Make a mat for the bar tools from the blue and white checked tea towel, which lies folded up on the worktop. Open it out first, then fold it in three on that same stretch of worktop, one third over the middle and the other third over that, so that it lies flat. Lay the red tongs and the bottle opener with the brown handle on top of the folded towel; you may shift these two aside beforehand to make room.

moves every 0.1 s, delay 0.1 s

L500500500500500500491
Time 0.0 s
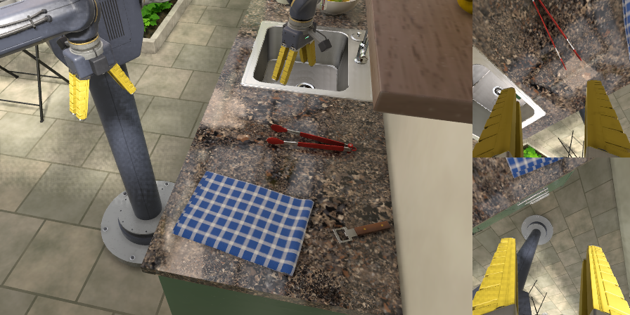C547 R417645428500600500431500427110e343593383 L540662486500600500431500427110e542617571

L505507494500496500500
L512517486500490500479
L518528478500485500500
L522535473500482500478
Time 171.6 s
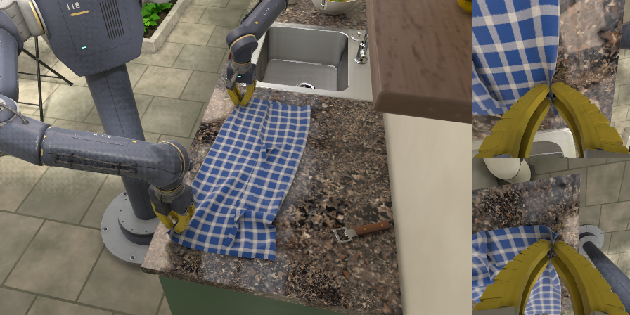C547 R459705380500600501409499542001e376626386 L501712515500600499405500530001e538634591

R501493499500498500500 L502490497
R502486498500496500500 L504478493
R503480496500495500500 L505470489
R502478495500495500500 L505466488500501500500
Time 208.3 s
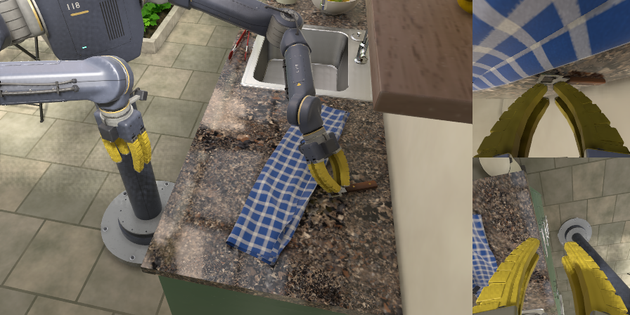C547 R433668402500600501410500544043e350597383 L569705411542569441581501559017e536648530

L501487500
L500496499
hold
hold
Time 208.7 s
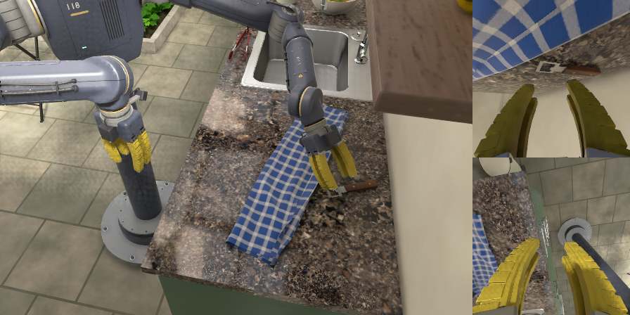C547 R433668402500600501410499544043e350597383 L569699411542569441581501559056e537645531

L504499501501493505500
L508498502503485510500
R500500500 L510497502503480512497
L511497503503476513500
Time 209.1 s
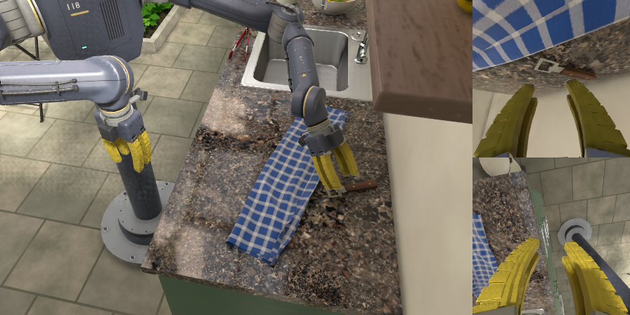C547 R433668402500600501410499544043e350597383 L571699412543574449571507570056e536644528

L512498504504473512500
L513498503504473511500
L512499503504472509500
L513501504503471507497
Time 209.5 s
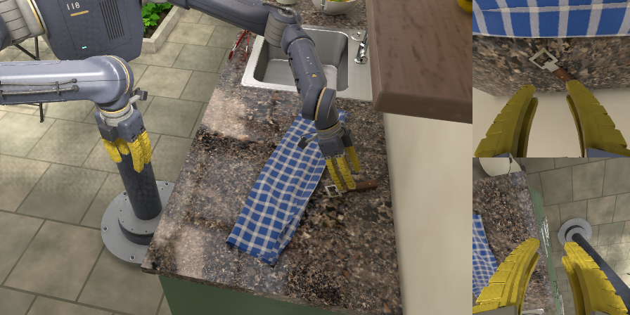C547 R433668402500600501410499544043e350597383 L577698414545584470537513592054e533641517

L512501503503471505500
L512502504503472503500
L510503503503475501500
L509502502503479500500
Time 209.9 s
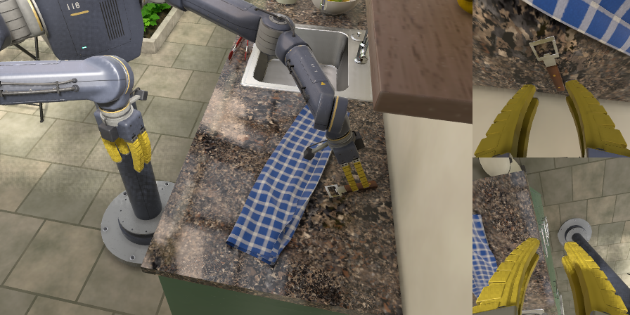C547 R433668402500600501410499544043e350597383 L582699415546588492495511599052e525639502

L505501501502487500500
L501500500501495499497
hold
hold
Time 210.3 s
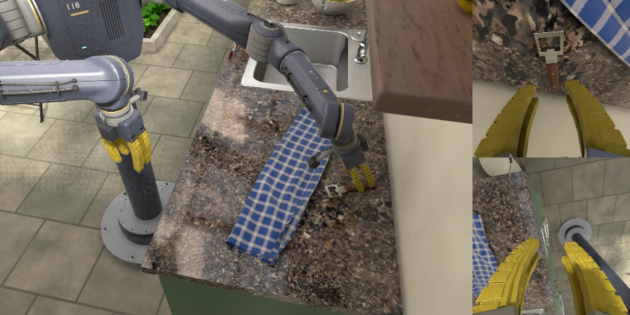C547 R433667402500600501410499544043e350597383 L583699416547588502479509597052e518638492

hold
L501500500
hold
hold
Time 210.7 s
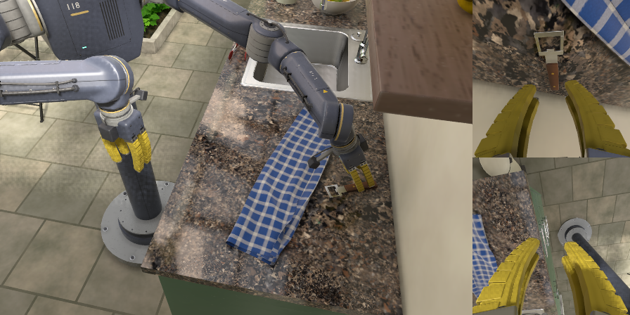C547 R433668402500600501410499544043e350597383 L583699416547588502479509597050e518638492

hold
L502508501500501500500
L504516502500502500500
L504518502
L502515501
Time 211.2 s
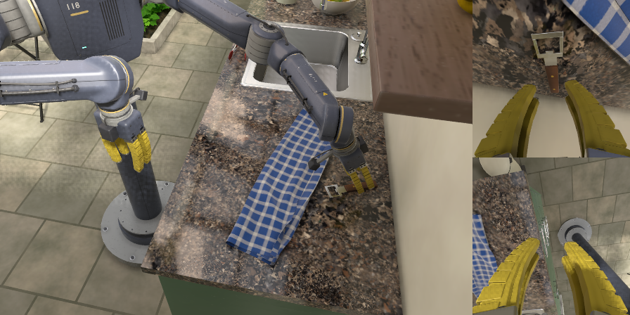C547 R433668402500600501410499544043e350597383 L584703416547588501481509598050e517640491

L500513500
L500510500
L500505500
hold
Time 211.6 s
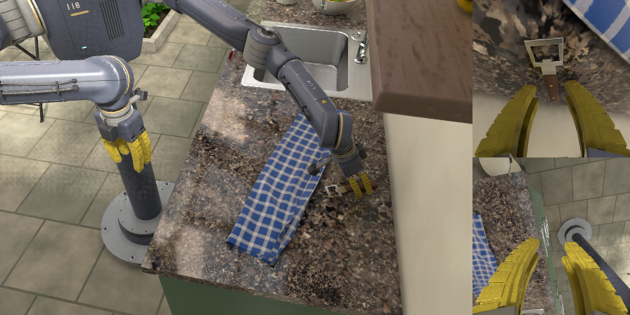C547 R433668402500600501410499544043e350597383 L585708416547588501481509598050e516643490

hold
L500500500500500500460
L500500500500500500460
L500500500500500500460
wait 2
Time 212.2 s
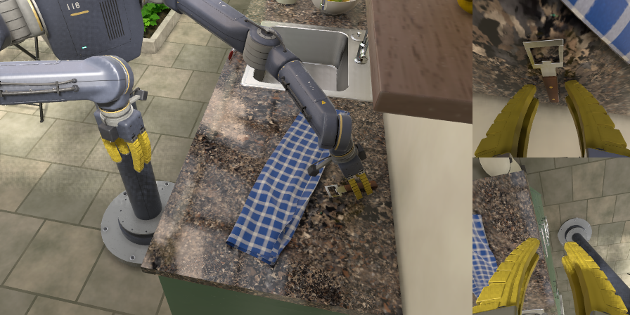C547 R433668402500600501410499544043e350597383 L585709416547588501481509598049e516643490

L500500500500500500460
hold
hold
hold
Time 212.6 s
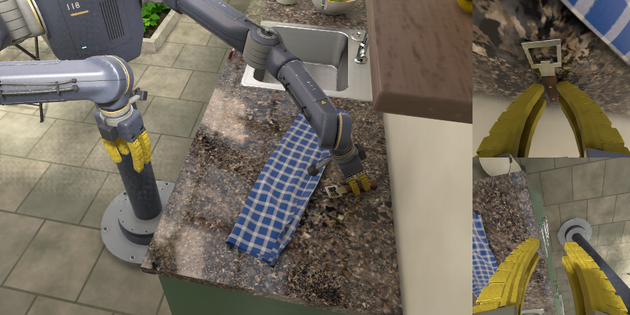C547 R433668402500600501410500544043e350597383 L585708416547588501481509598020e516643490

hold
hold
hold
hold
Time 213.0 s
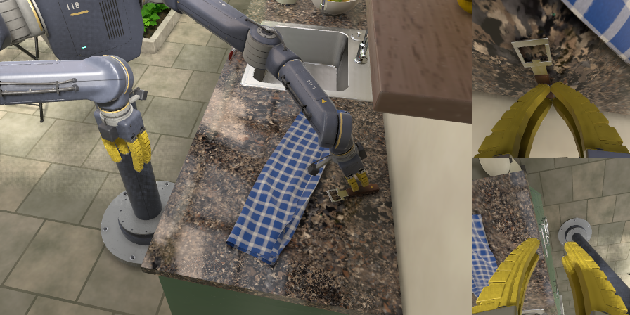C547 R433668402500600501410500544043e350597383 L585708416547588501481509598000e516643491

hold
hold
L500500500500500500500
hold
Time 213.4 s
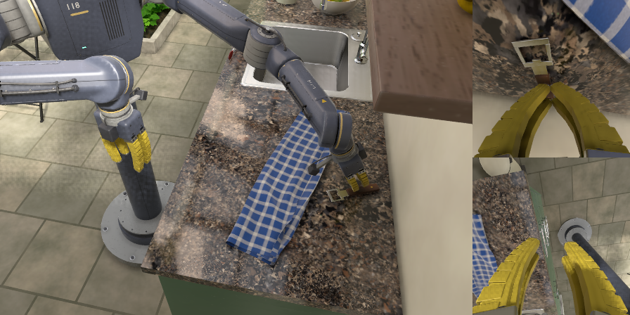C547 R433667402500600501410500544043e350597383 L585708416547588500481509598000e516643491

hold
hold
hold
L500498500
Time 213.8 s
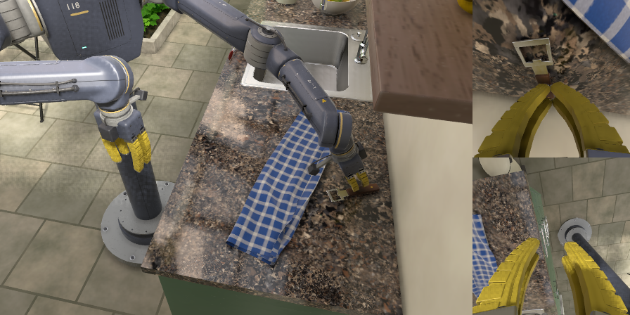C547 R433668402500600501410499544043e350597383 L585707416547588500481510598000e517643491

L501495500501500499522
L501493498503502495500
L501493495506505490540
L500495493508506488540
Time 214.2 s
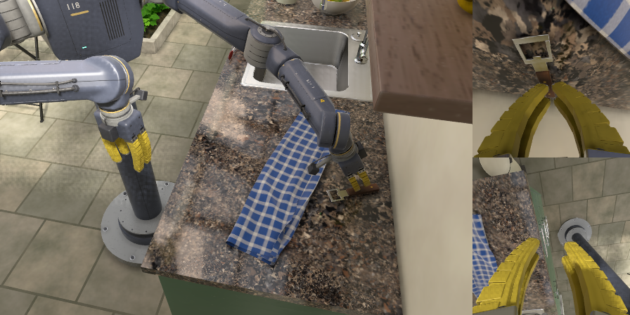C547 R433668402500600501410499544043e350597383 L585705416551586502484507598011e516642491

L500496494508506488528
L501498496505503492500
L501501499
L500507500
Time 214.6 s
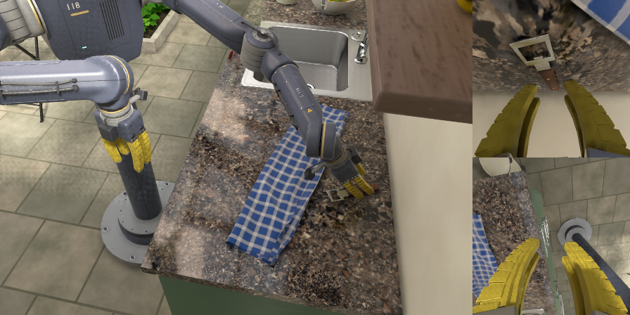C547 R433668402500600501410499544043e350597383 L585704413562578506491500600046e513643487

L500513501
L500513500
L500510500
L499506500
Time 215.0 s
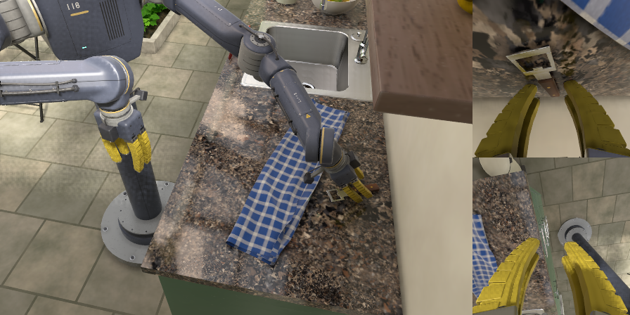C547 R433668402500600501410499544043e350597383 L585709413563578506490500600046e512645486

hold
hold
L500503500
L500502500500501500490
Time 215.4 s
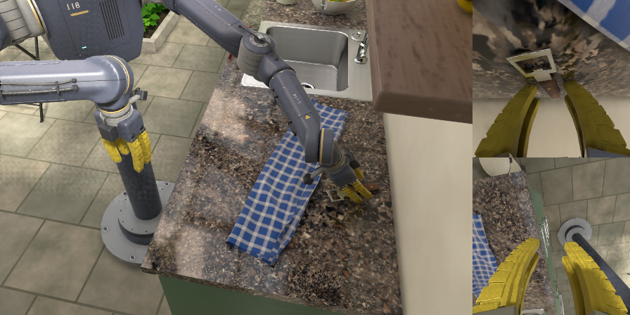C547 R433667402500600501410500544043e350597383 L585709413563578506490500600046e511646486

L500502500500500500490
L500502501500500500490
L499502500501500500490
L500503501501500500490
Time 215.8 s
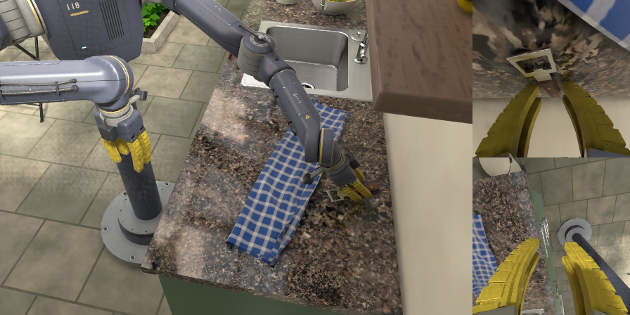C547 R433668402500600501410500544043e350597383 L585709413563578506491500600038e512646486

L500502500500500500490
L500502501500500500490
L500503501500500500490
L500503500500500500487
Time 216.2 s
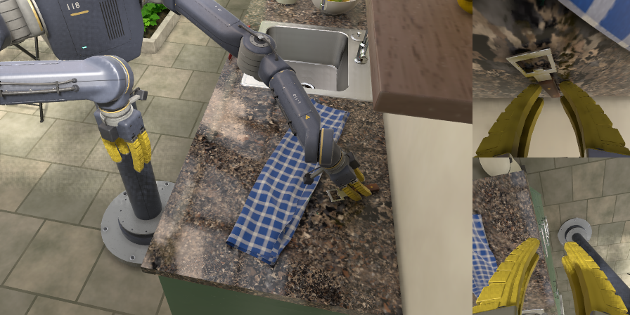C547 R433668402500600501410500544043e350597383 L585709413563578506490500600029e511646486

hold
hold
L500500500
hold
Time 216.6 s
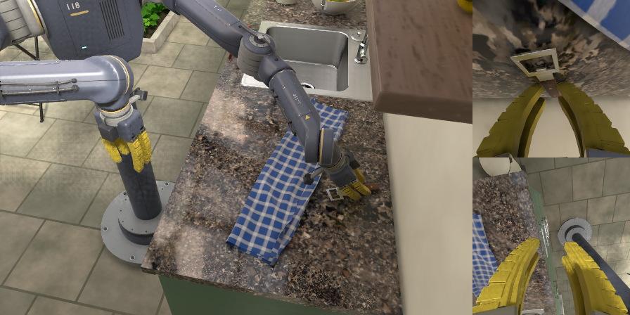C547 R433668402500600501410500544043e350597383 L585709413563578506491500600022e511646486

hold
hold
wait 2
L500495501
L501489502500500500504
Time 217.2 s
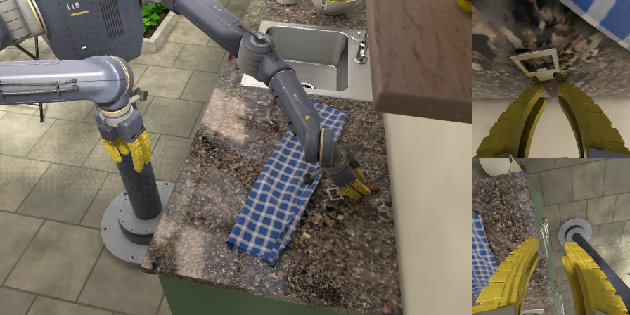C547 R433668402500600501410499544043e350597383 L585709413563578506491500600021e511646486

L501483503
L501481504
L501483503
L501486503
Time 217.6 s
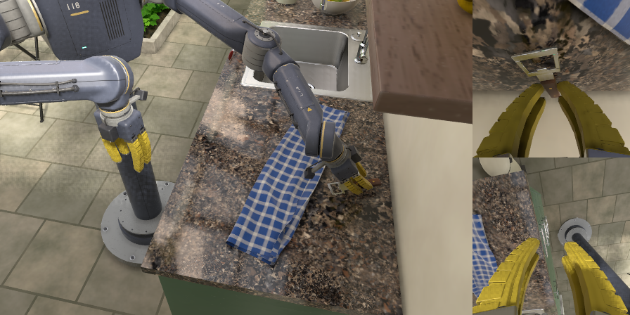C547 R433668402500600501410500544043e350597383 L586703415563577506491500600021e515643490

L500492502
hold
hold
hold
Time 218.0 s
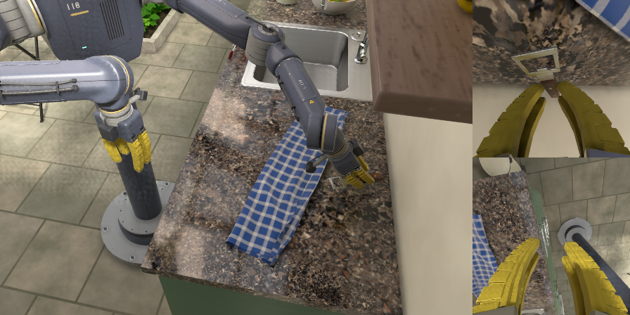C547 R433668402500600501410499544043e350597383 L586699415563578506491500600021e517641491

L497499513500495500500
L494497527500490501500
L492496538500487502500
L490495543500484502500e521497530
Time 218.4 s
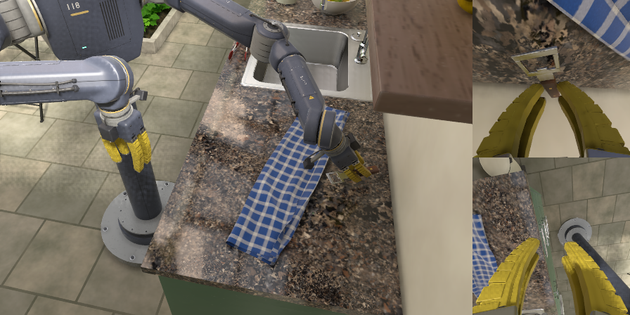C547 R433667402500600501410500544043e350597383 L584698423562578511481500598021e521641496

L489495546500483501500e519495529
L490495546501482500500
L490496546501482500500
L490498546501482500500
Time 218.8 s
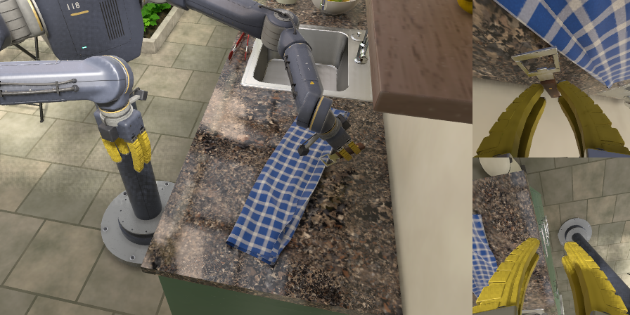C547 R433668402500600501410500544043e350597383 L579696442557578525458501591021e530640510

L489499546501483501500
L489501545501483502500
L489503546500482502500
L490504546500482501500
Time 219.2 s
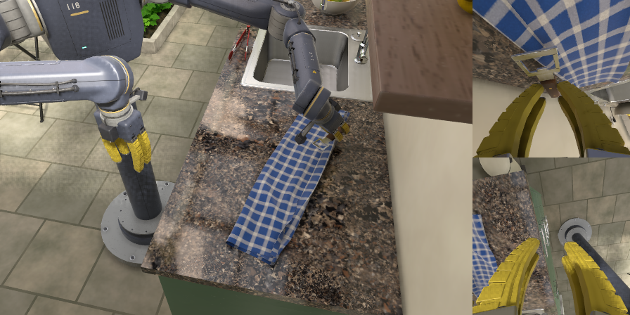C547 R433668402500600501410500544043e350597383 L574696462549578538438501578021e535638523

L489503546501482500500
L489504544502483500500
L491507537502485500500
L493512528501489501500
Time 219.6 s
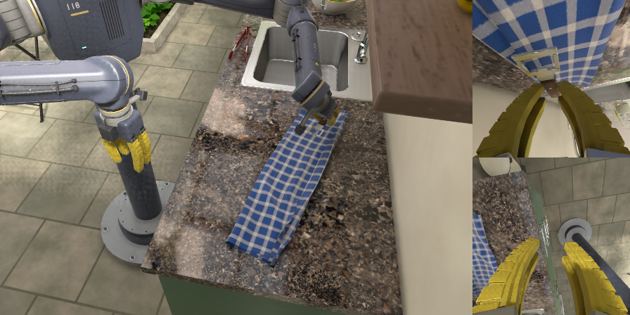C547 R433668402500600501410500544043e350597383 L570698481539578549421501561021e539633534

L496515516501494501500
L498516507501497500500
L500514501
L500512500
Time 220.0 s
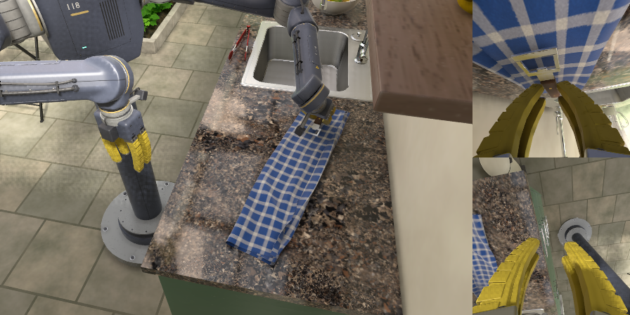C547 R433668402500600501410500544043e350597383 L568704487534577553416500554021e540634538

L500507500499500500500
hold
hold
hold
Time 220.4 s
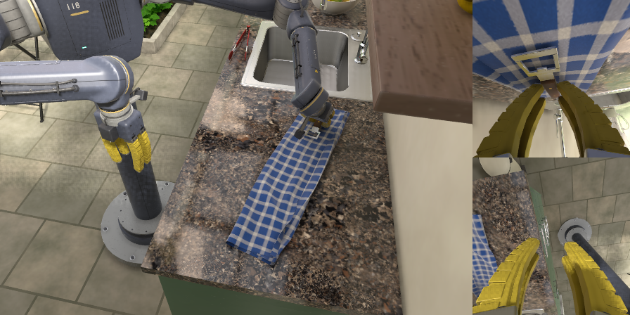C547 R433668402500600501410499544043e350597383 L568707487534578553416500554021e540636537

L500500500500500500514
hold
hold
hold
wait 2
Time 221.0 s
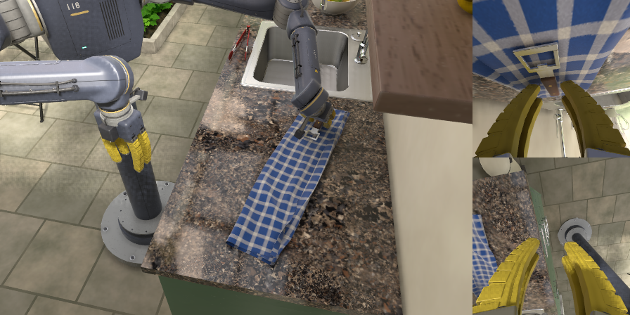C547 R433668402500600501410499544043e350597383 L568707487534578553416500554036e540636538

hold
hold
L500490500
L500480501500500500503
L498473503
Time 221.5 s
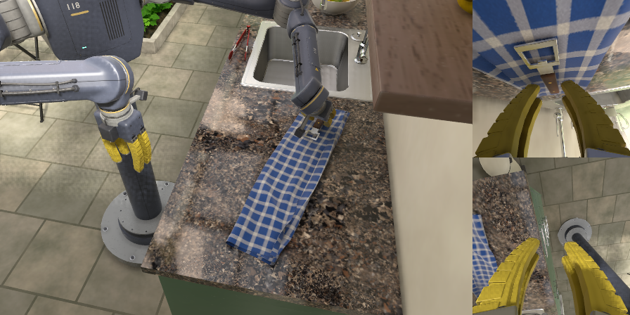C547 R433668402500600501410499544043e350597383 L568704487534578553416500554036e540635538

L495471507497499501508
L487475521491497504500
L478482536486495506504
L473487545484494508500
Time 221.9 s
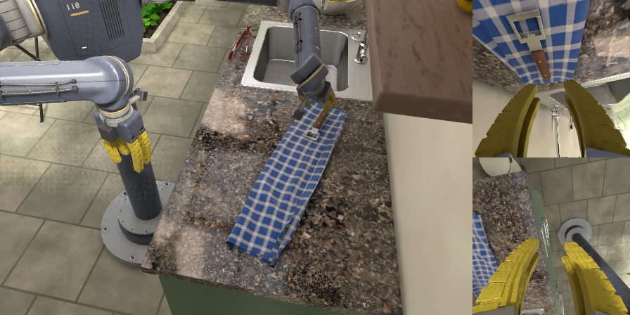C547 R433668402500600501410500544043e350597383 L564693493530583546414503552049e542627546

L472490545484494508504
L472492546485494508500
L472493547486494508500
L471495548488495508500
